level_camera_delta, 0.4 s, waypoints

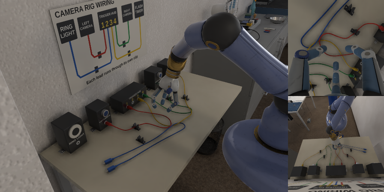R 57 579 820, -29 95 -11, -76 -16 63, 55, tips 0 -36 147, 31 18 147, -31 18 147. Base. Camera 1456, -2 54 84, 100 5 0

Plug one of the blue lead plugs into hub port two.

R408508392487489526499t500500501i500500500m499500500 B500500500
